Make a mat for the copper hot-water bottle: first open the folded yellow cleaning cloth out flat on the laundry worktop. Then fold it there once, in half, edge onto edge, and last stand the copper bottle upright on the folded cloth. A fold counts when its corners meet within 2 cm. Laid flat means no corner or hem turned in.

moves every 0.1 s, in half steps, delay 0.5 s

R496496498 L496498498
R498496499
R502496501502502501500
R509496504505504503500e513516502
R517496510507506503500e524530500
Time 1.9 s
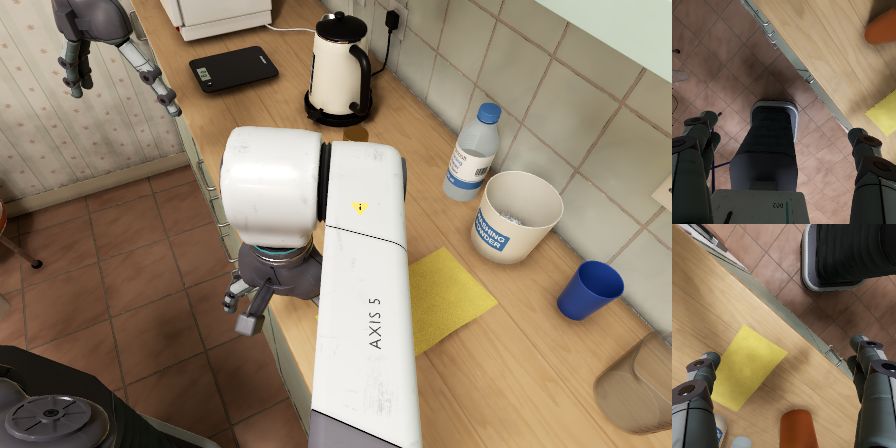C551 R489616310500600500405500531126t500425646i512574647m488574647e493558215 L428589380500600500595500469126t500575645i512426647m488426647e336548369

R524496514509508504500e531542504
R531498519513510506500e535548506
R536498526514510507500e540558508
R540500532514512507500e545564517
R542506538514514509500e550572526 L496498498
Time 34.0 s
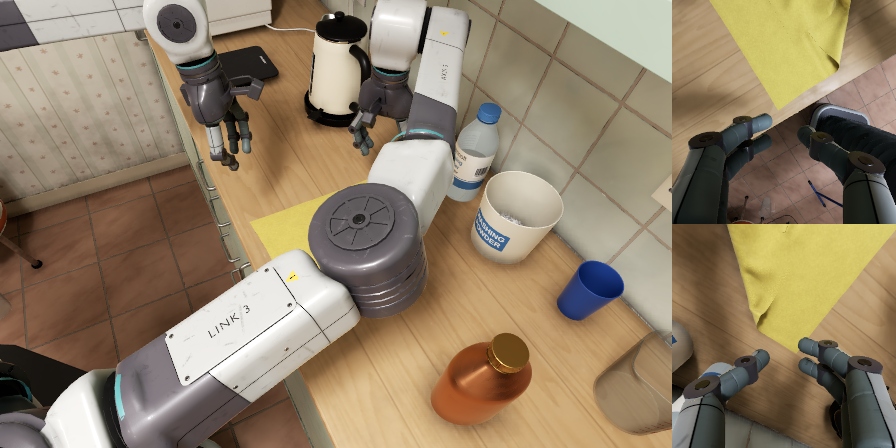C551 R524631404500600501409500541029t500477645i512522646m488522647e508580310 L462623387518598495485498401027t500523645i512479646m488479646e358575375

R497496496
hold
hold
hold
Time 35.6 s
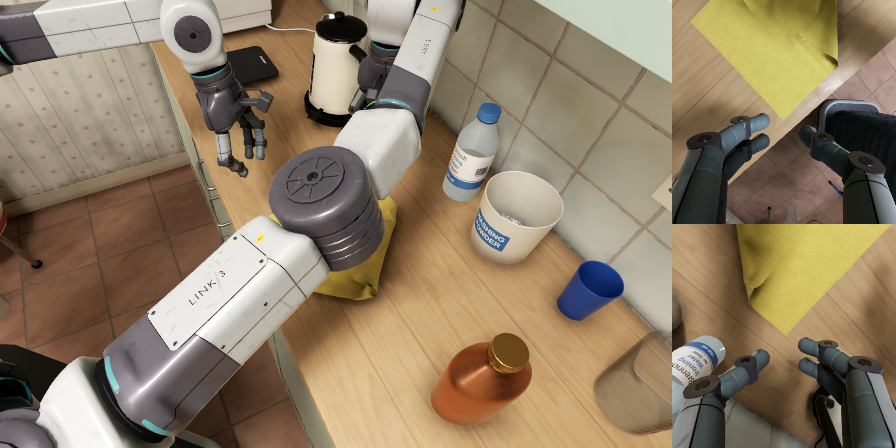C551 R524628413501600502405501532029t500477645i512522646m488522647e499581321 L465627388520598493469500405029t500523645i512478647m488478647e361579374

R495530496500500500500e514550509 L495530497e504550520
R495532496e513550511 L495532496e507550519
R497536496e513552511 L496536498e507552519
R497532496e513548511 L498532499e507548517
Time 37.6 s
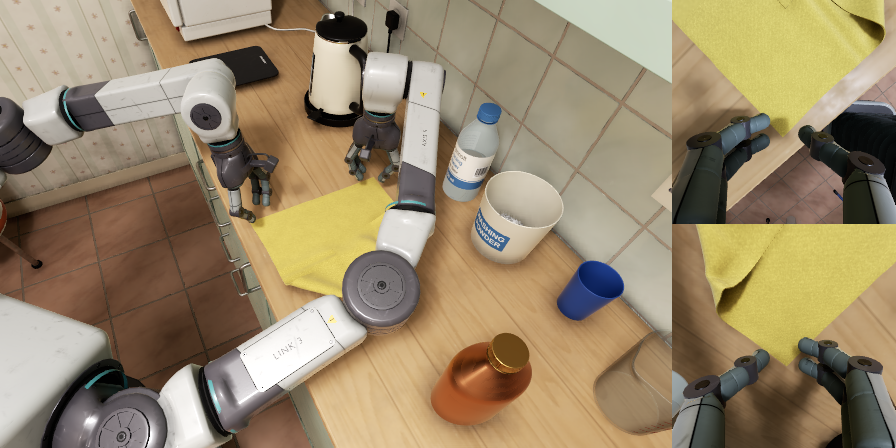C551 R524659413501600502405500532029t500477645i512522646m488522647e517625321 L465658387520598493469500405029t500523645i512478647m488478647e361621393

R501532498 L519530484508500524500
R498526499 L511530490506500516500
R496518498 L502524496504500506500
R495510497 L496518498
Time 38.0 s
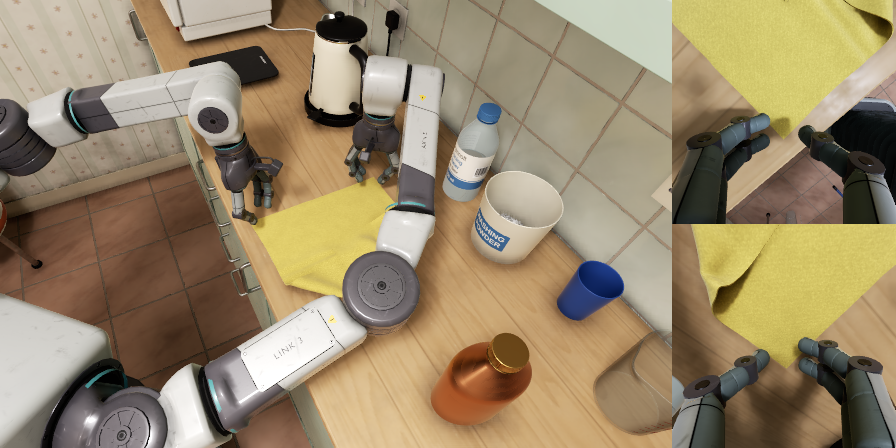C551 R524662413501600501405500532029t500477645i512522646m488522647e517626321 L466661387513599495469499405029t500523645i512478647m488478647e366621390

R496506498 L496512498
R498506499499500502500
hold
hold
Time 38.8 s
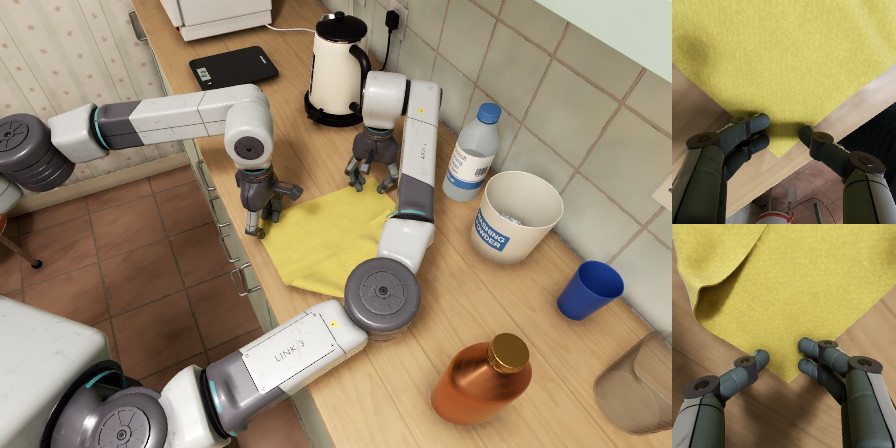C551 R525668413500600501405500532028t500477645i512522646m488522646e518628320 L469668385501600500469500405028t500523645i512478647m488478647e375622384

R488502492t500504501i500496501m500497501 L507502503t500496500i500504500m500504500
R489502495m500497501 L508502502500500500500i500504500m500504500
R491502496t500504501i500496501m500496501 L505502503t500496501i500504501m500504501
R493502497t500505500i500495500m500495500 Li500504501m500503501
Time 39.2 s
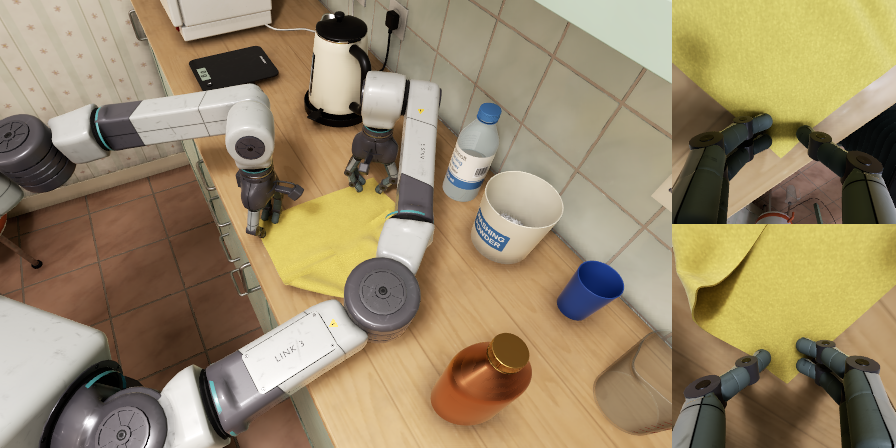C551 R524668413500600501405500532023t500479645i512519646m488519646e518629320 L470668385500600500469500405022t500521645i512481646m488481646e376622383

Rt500505500i500494500m500495500 L500502500t500496500i500504500m500504500
R495502497t500505500i500494500m500495500 Lt500495500i500505500m500505500
Rt500505500i500495500m500495500 L498502499t500495500i500505500m500505500
R497504496t500505500i500494500m500495500 Lt500496500i500505500m500504500
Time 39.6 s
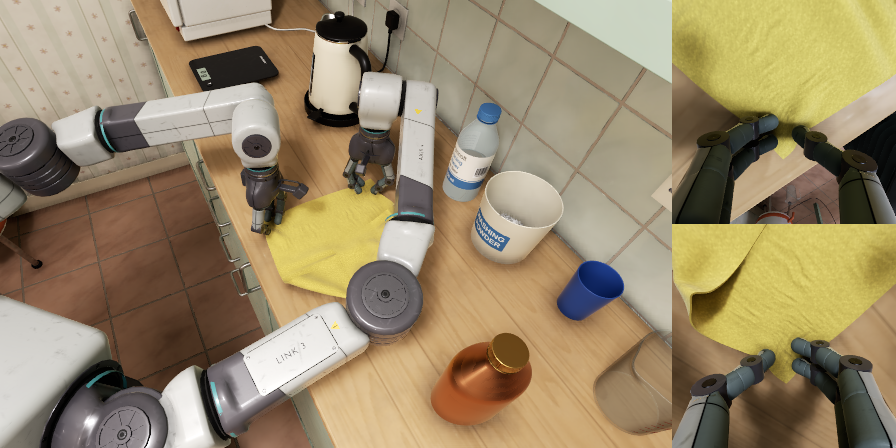C551 R522668412500600501405500532014t500483646i512514647m488514647e518629319 L472668386500600500469500405011t500516645i512488646m488488646e378622381

Rt500505500i500494500m500495500 Lt500496500i500505500m500505500
R499502497t500504500i500495500m500495500 Lt500496500i500505500m500505500
Rt500504500i500496500m500495500 Lt500499500i500505500m500505500
Rt500505500 Lt500497499i500503499m500503499
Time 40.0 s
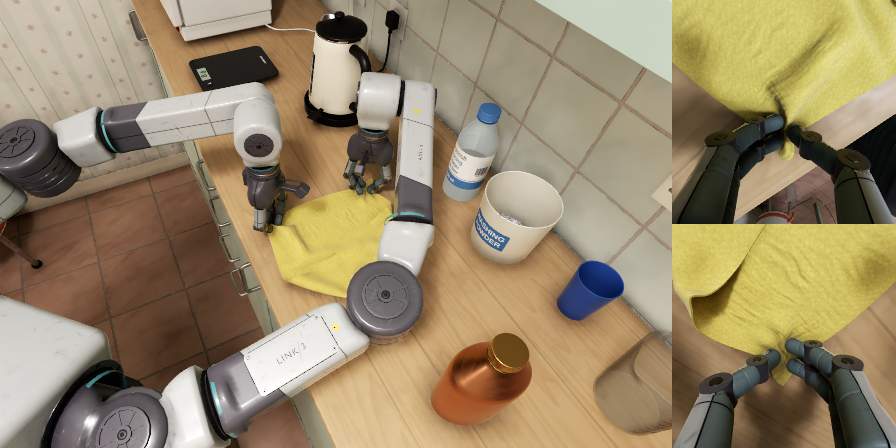C551 R522668412500600500405500532001t500490645i512508647m488508647e519629319 L472668386500600500469500405001t500511645i512493647m488493646e379622381

Rt500502499i500498499m500498499 Lt500492497i500506497m500506497
Rt500505498i500495498m500495498 Lt500489495i500508496m500508496
Rt500509496i500492497m500492497 Lt500489495
Rt500510495i500491496m500490496 Li500508496
Ri500493497
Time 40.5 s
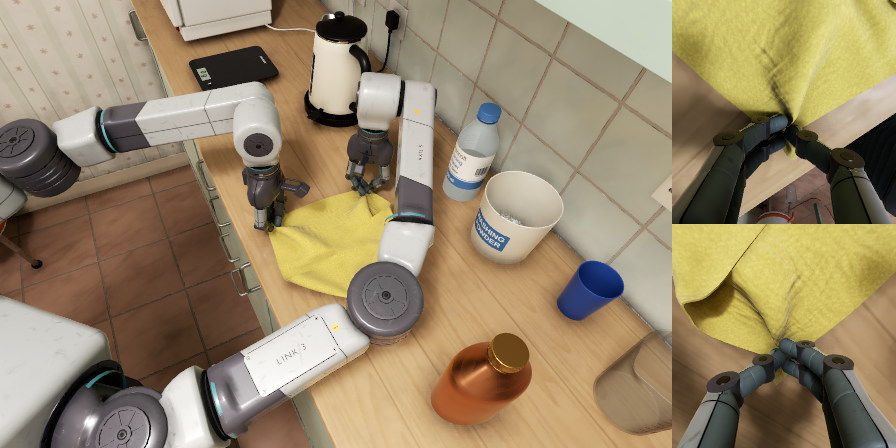C551 R522667412500600501405499531000t500494646i512502647m488504648e519629319 L472668386500600500469500405000t500510646i512496648m488496647e378622381

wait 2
R499492497498500499500 L497494496499500497500
R498482495 L497484496497500492500
R497468492500500496500 L498468495495500487500
R496456489501500494500 L500456491495500487500
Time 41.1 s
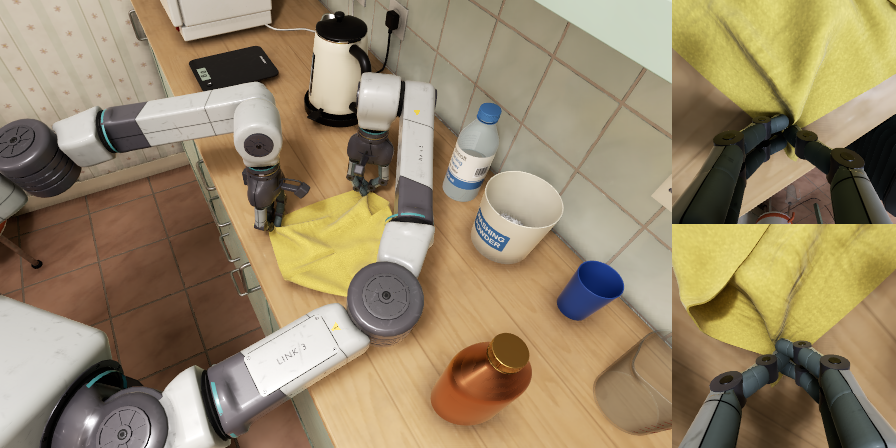C551 R522668412500600500405499531000t500497645i512500646m488500646e519629319 L472668386500600500469500405000t500509646i512496647m488496647e378622381

R497456488501500494500t500507497 L501458489497500488500
R501464489500500496500 L500466491498500490500
R501482494 L500480496
hold
Rt500498501i500504500m500503500
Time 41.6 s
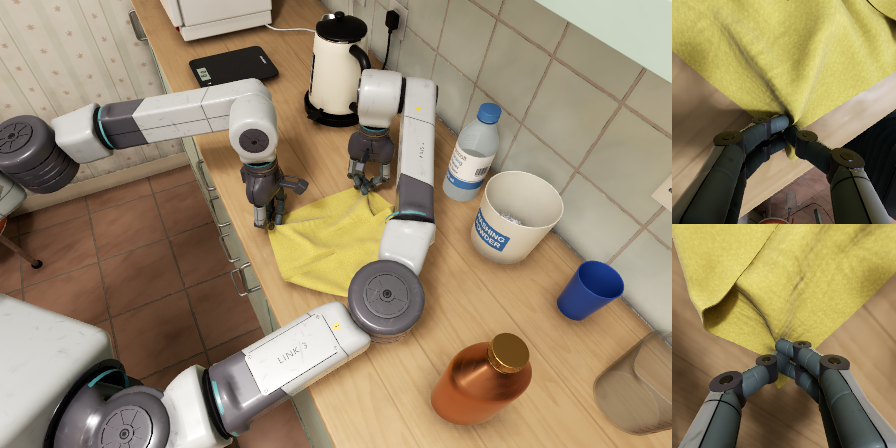C551 R522664411501600500405501531000t500497644i512500647m488500646e518627319 L473664386506600498469500405000t500509646i512496647m488496647e375621383

R496496498
Rt500498501m500503500
Ri500502500
Rt500498500m500501500
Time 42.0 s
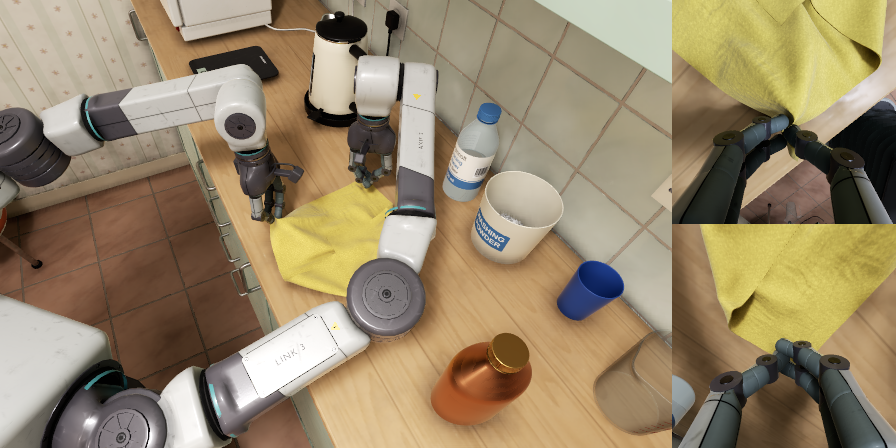C551 R522658409504600500405504531000t500497644i512500647m488501646e518625318 L473658384511599496469500405000t500509646i512496647m488496647e374619384

R497498501
hold
Rt500499500i500501500m500499500
hold
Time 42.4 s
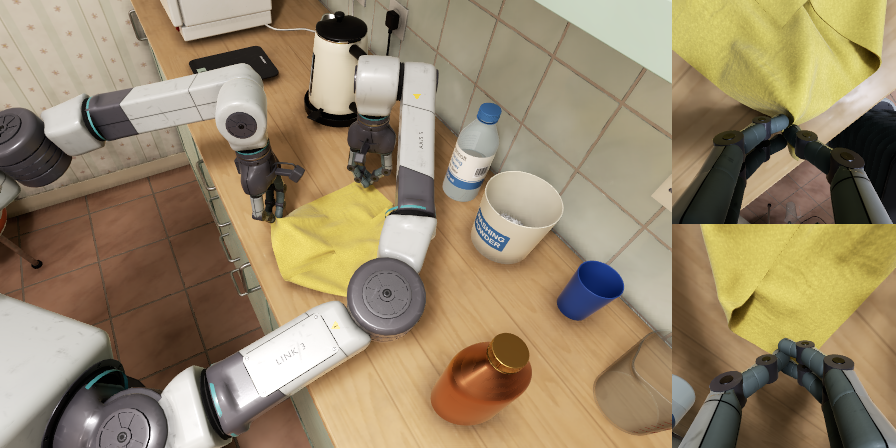C551 R522658409504600500405504531000t500497645i512503646m488503646e518625318 L473658384511599496469500405000t500509646i512496647m488496647e374619384

Rm500500499
Rm500501500
Rt500499500
R496498498500498500500t500497501i500503501m500502501 L498498499
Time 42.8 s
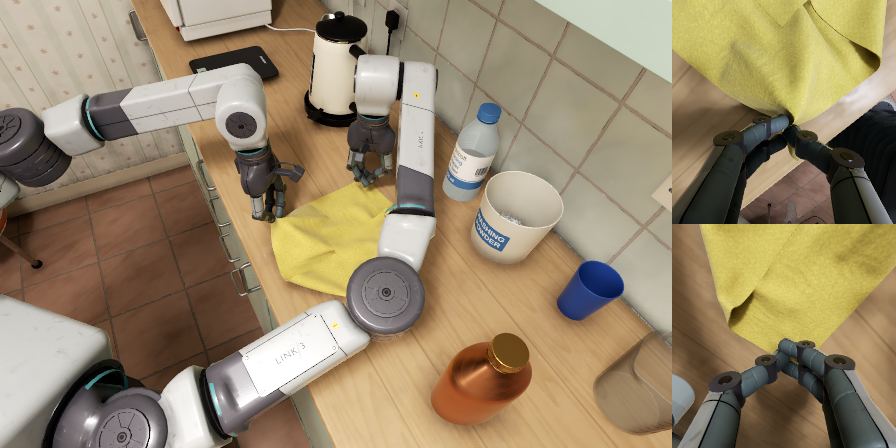C551 R522658410504600500405504531000t500497644i512503646m488503646e518625319 L473658384511599496469500405000t500509646i512496647m488496647e374619384

R496502500499496502500t500488501i500512501m500511501 L500502500
R494508504500494504500t500480502i500516501m500520502 L501506503499500497500
R492512507500490504500t500479501i500520501m500519501 L503508504
R491512509500490504500m500513500 L505508504499500497500
R492510507500490504500t500494500i500508500 L503506504499500497500
R494508504500492504500 L501506503
R495506502501494503500
Rt500501500m500499500 L500502500
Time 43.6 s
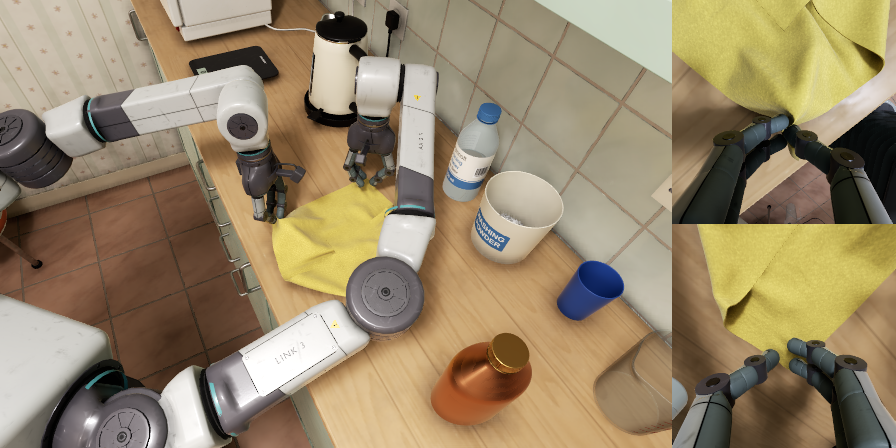C551 R522660411502600500404502527021t500480645i512517647m488519647e518626319 L474660385512599496469500405000t500509646i512496647m488496647e374620384

Rm500499500
Ri500499500
L496496498
hold
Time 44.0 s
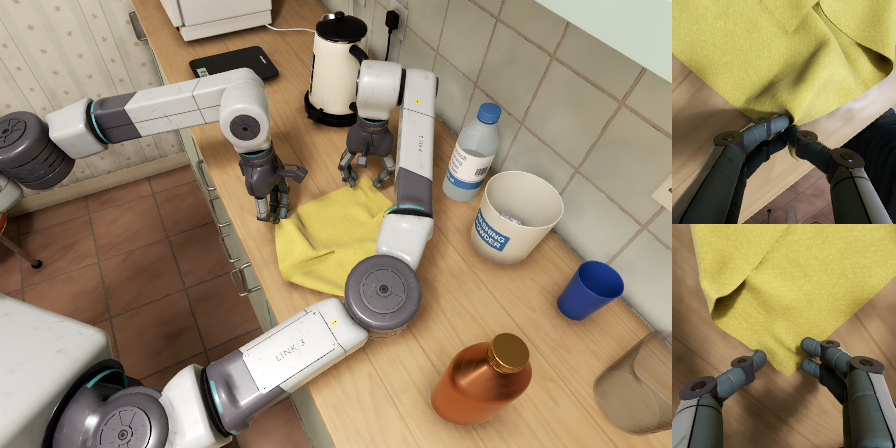C551 R521663412499600499402499522034t500474645i512525647m488525647e518627320 L475661386513599495469500405000t500509646i512496647m488496647e375621384

R498502499501498503500
R498512499500498504500
R498520499500498504500
R498520499501498503500
R498512499
R496506498
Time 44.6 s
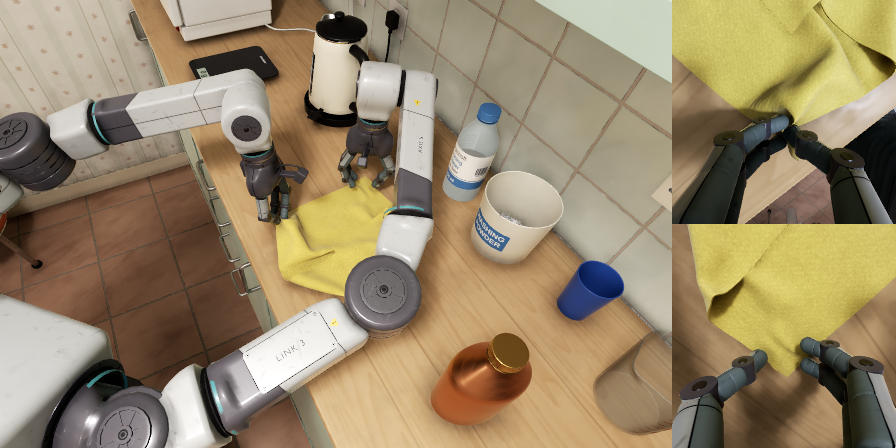C551 R521663412498600500402498521033t500474645i512524647m488524647e518627320 L476662386513599495469500405000t500509646i512496647m488496647e375621384

R496504498
hold
hold
Rt500500501
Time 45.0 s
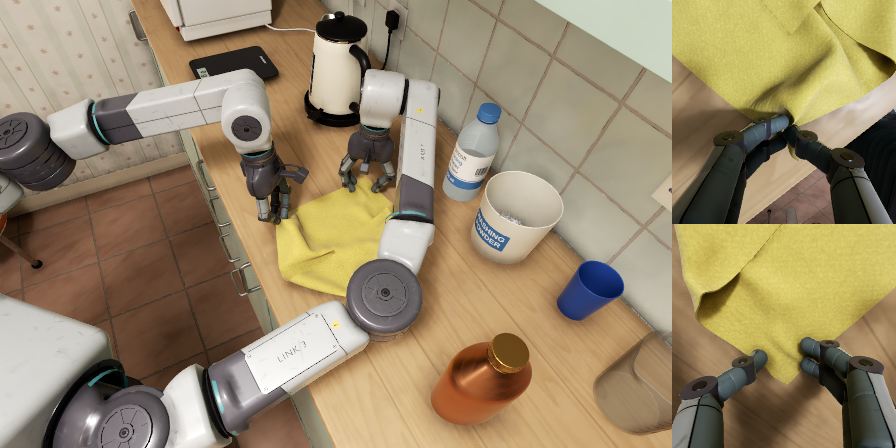C551 R521668412496600500402496520032t500475645i512524647m488524647e518629320 L476662386513599495469500405000t500509646i512496647m488496647e375621384

hold
R495504497t500504501i500494500m500494500
R491504496
R487504494t500505500i500494500m500494500
R487504494t500505500i500494500m500494500
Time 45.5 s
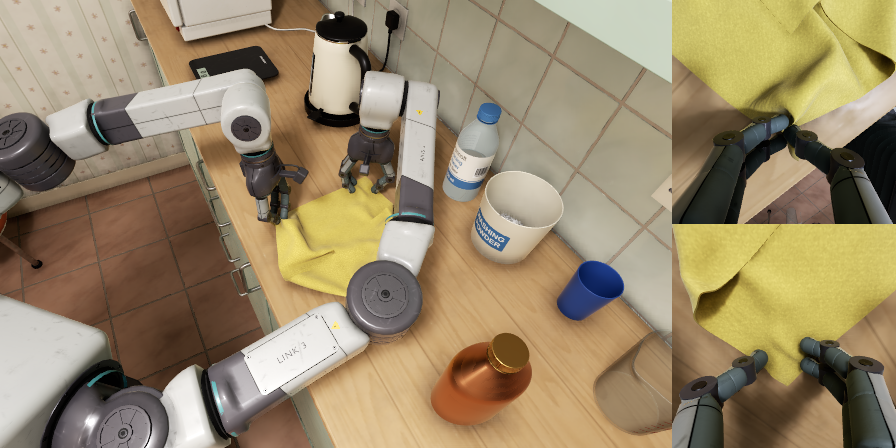C551 R521668412496600501402496520032t500475645i512524647m488524647e518629320 L476662386513599495469500405000t500509646i512496647m488496647e375621384

R487504494t500505500i500494500m500494500
R489504495i500494500m500494500
R489502495t500504501i500494500m500494500
Rt500504501i500494500m500494500
R495504496t500504500i500494499m500494499
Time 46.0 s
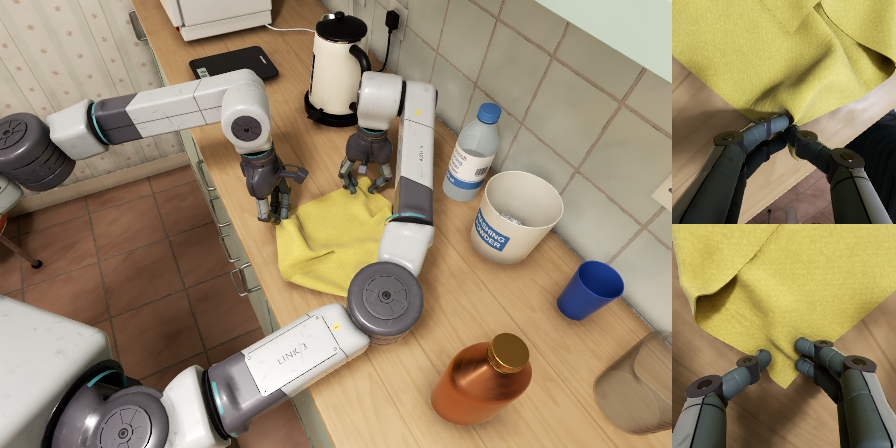C551 R520668412496600501402496519020t500480645i512517647m488517647e519630319 L476662386513599495469500405000t500509646i512496647m488496647e375621384

Rt500505500i500494499m500494499
R496504498t500505500i500494500m500494500
Ri500495500
Rt500504501i500495500m500495500
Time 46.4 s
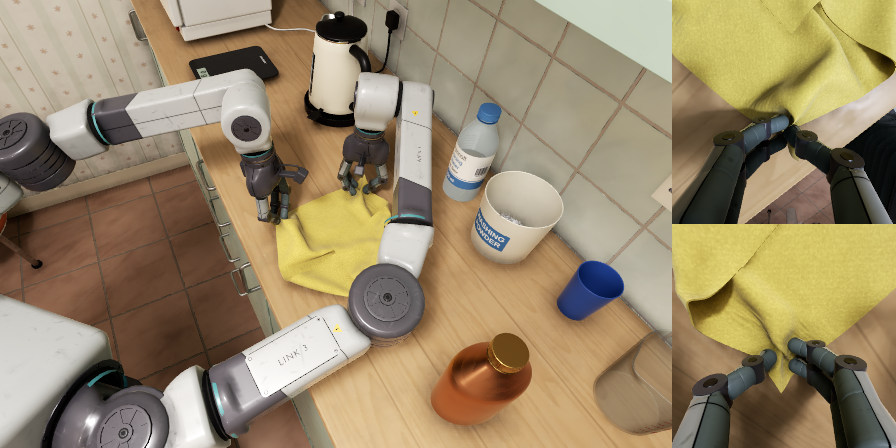C551 R518668411496600501402496519009t500485645i512511647m488511647e519630319 L476662386513599495469500405000t500509646i512496647m488496647e375621384

hold
Rt500502499i500497499m500497499
Rt500507497i500493497m500493497
Rt500510496i500491496m500490496
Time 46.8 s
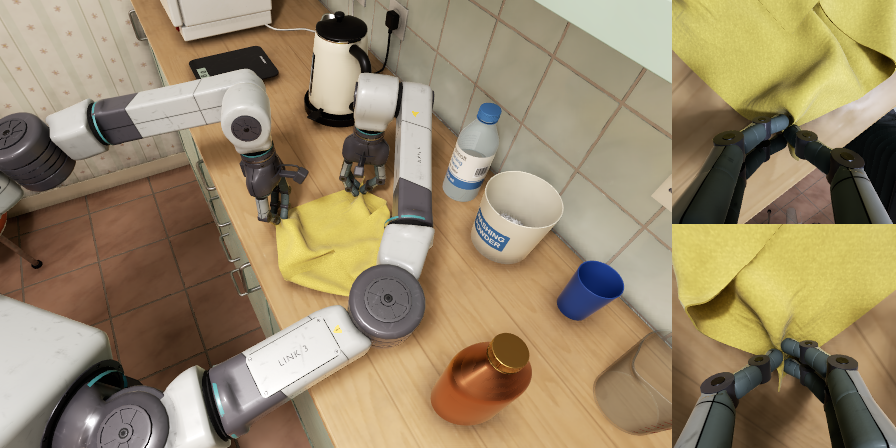C551 R518668411496600501402496519000t500491645i512504647m488504647e519630319 L476662386513599495469500405000t500509646i512496647m488496647e375621384

Rt500510496i500491496m500490496
hold
R498496499
R499494497
R498490495
R499478493502502496500
R500468491502504492500
R503464490501504489500
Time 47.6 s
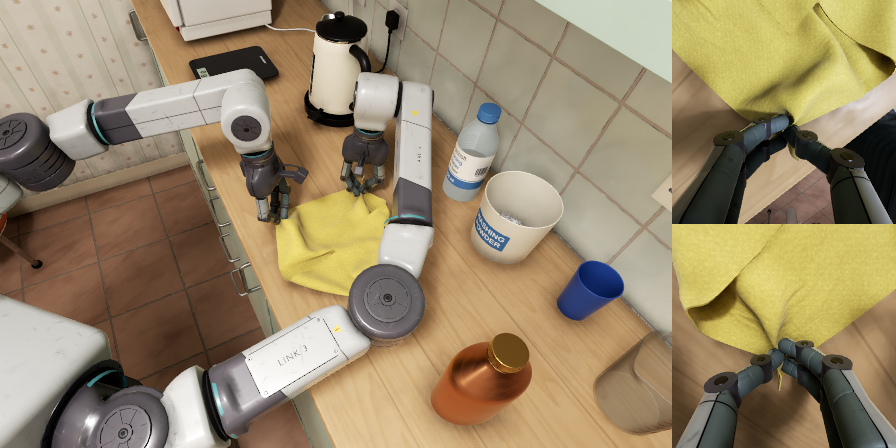C551 R518667411496600500402496519000t500491646i512502647m488503648e519630319 L476662386513599495469500405000t500509646i512496647m488496647e375621384

R503468490501504489500
R502480492
R500490496499502497500
hold
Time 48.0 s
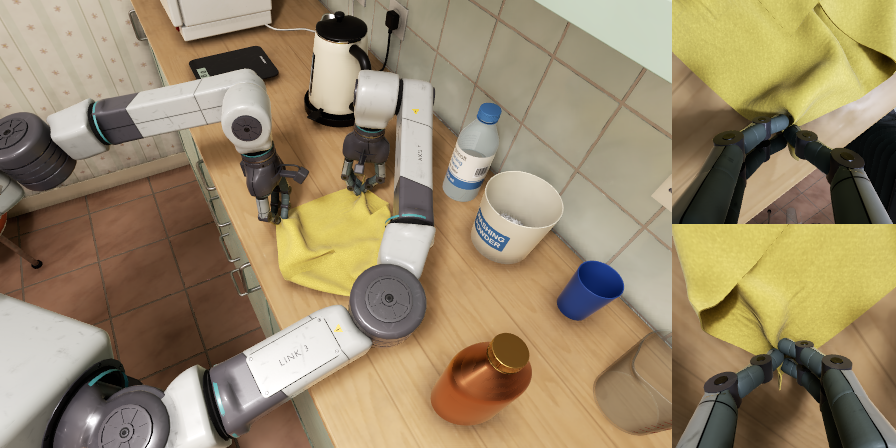C551 R519665411497600501402497520000t500491646i512502647m488503648e519629318 L476662386513599495469500405000t500509646i512496647m488496647e375621384

hold
hold
hold
R499480493503500495500 L499480493498500495500
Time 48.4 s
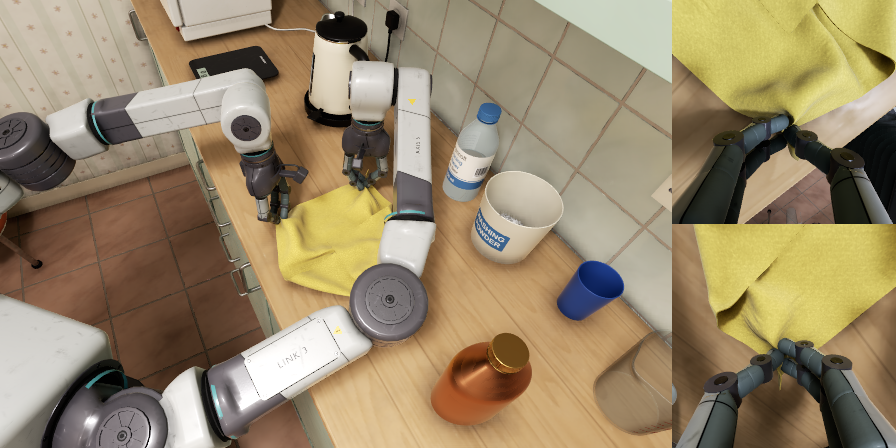C551 R520660409503600501403503523000t500491646i512502647m488503648e519626317 L476662386513599495469500405000t500509646i512496647m488496647e375621384

R503462484504502491500 L501460485499500488500
R507438477505504485500 L502438477499500484500
R509426471507504481500 L503424470498500481500
R510420469508504479500 L504418469497500479500
R513422468506504478500 L506418469495500478500
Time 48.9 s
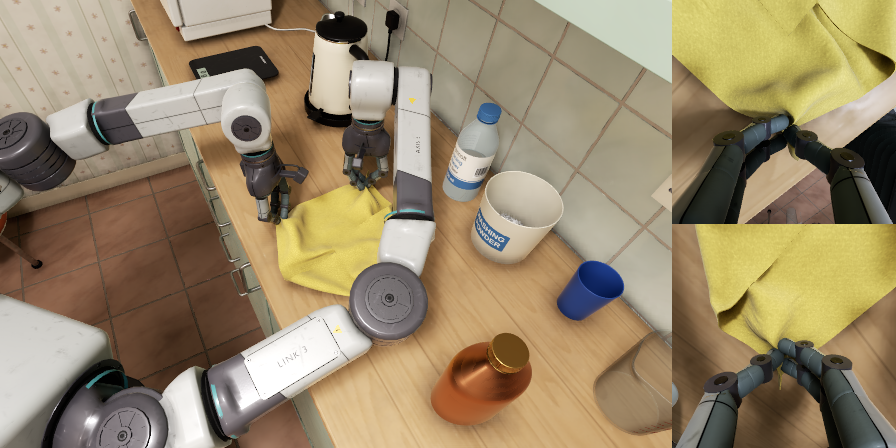C551 R520659409504600501403504523000t500491646i512502647m488503648e519626317 L476661386515599495469500405000t500509646i512496647m488496647e375621384

R513420468506504478500 L506420469495500478500
R513422468506504478500e495462478 L506420469497500479500
R512422466508504479500e496460471 L507420468497500479500
R511420463508502479500e496466476 L508420464498500477500
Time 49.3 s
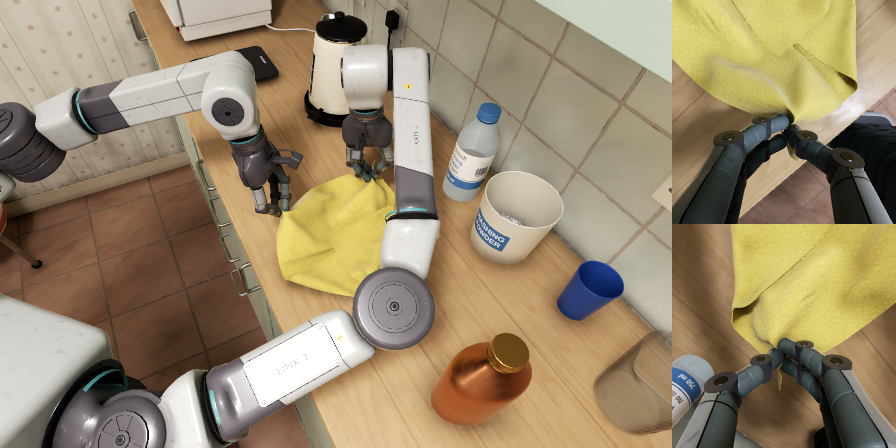C551 R522648404515599505404513526000t500491646i512502647m488503648e520622314 L477649381525597494469502405000t500509646i512496647m488496647e372617385

R512422461508502479500e497474479 L511424463498498477500
R514422462508502479500e497476479 L512422461499498475500
R515424460508504479500e497478479 L512424461499500475500
R514424462508504479500e496478480 L512424461499500475500
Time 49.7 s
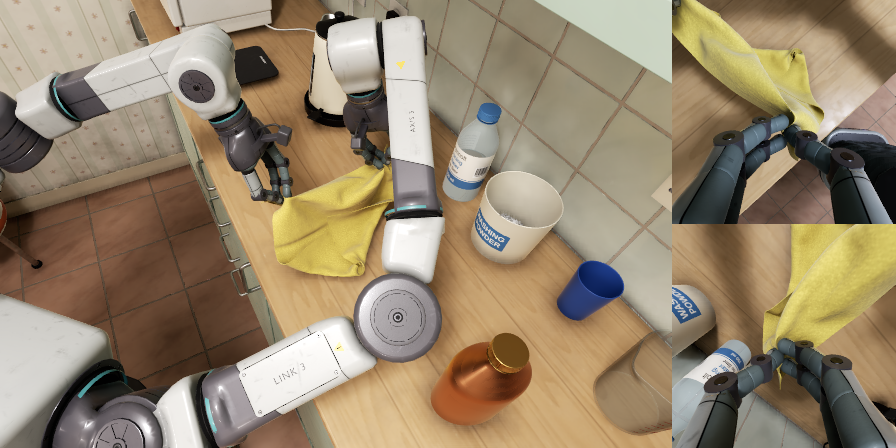C551 R526630397532594510409528530000t500491646i512502647m488503648e520613306 L480630374542590491469505405000t500509646i512496647m488496647e368611386

R513426460507502481500e495476478 L513426460498500477500
R515428460506500483500e493472472 L515428460499500479500
R514434462504502487500e492474476 L514438462499500484500
R511446468503502490500e492476480 L511448468500498487500
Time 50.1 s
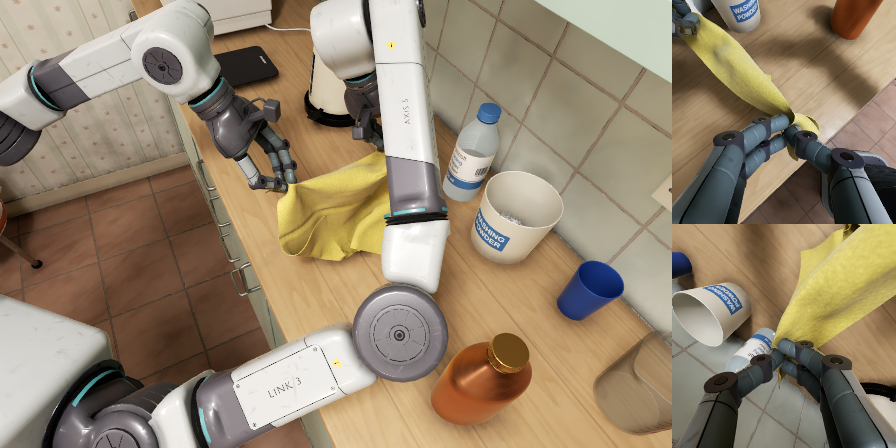C551 R530614390545588515414539533000t500491646i512502647m488503648e520608300 L483614367557582491472509405000t500509646i512497647m488496647e366607385

R509462477501500494500e493482488 L507462477500498491500
R505472485500500496500e493486492 L503470484501500494500
R500484491 L500486491
L499492497499500497500
